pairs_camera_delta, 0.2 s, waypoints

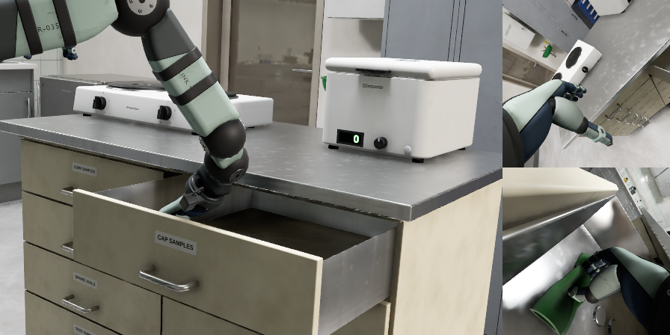R -131 148 1084, -4 98 19, -79 -15 59, 42, tips 14 12 104, 17 68 105, 4 65 105, -11 64 102. L -384 -217 1227, -5 98 20, -61 13 -78, 81, tips 13 10 103, 18 -89 104, 3 -89 105, -11 -90 102. Camera 388, 5 -98 -20

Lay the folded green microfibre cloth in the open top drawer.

R: position x=+0 y=+1 z=+0 rotation rx=-0.2 ry=+0.0 rz=+0.1 grip=+11 thumb thumb_x=-1 thumb_y=-5 thumb_z=+0 index index_x=+0 index_y=+5 index_z=+0 middle middle_x=+0 middle_y=+8 middle_z=+0 ring ring_x=+0 ring_y=+4 ring_z=+0 | L: position x=+0 y=+0 z=+0
